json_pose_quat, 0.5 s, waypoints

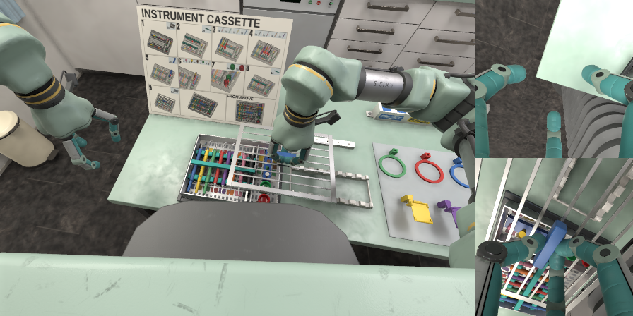R 378 -105 88, 0 0 -100, -98 18 0, 7, tips 0 -18 146, 7 6 143, -3 6 145. L 357 331 143, -1 0 -100, 67 -74 0, 69, tips 0 43 147, 37 -21 147, -37 -21 147. Base. Head 2 59. Camera 93 3 554, 51 2 -86, 3 -100 0
{"right": {"position": [0.378, -0.105, 0.088], "rotation": [0.001, 0.639, -0.769, -0.001], "gripper": 0.007, "thumb": [0.000, -0.018, 0.146], "index": [0.007, 0.006, 0.143], "middle": [-0.003, 0.006, 0.145]}, "left": {"position": [0.357, 0.331, 0.143], "rotation": [0.000, -0.933, -0.361, 0.003], "gripper": 0.069, "thumb": [0.000, 0.043, 0.147], "index": [0.037, -0.021, 0.147], "middle": [-0.037, -0.021, 0.147]}, "base": [0.000, 0.000, 0.000], "head": [0.031, 1.028]}

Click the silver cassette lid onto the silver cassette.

{"right": {"position": [0.370, -0.021, 0.087], "rotation": [0.002, 0.636, -0.772, -0.001], "gripper": 0.012, "thumb": [0.000, 0.006, 0.133], "index": [-0.012, -0.007, 0.128], "middle": [0.020, -0.012, 0.123]}, "left": {"thumb": [0.000, 0.042, 0.147]}, "head": [0.029, 1.026]}
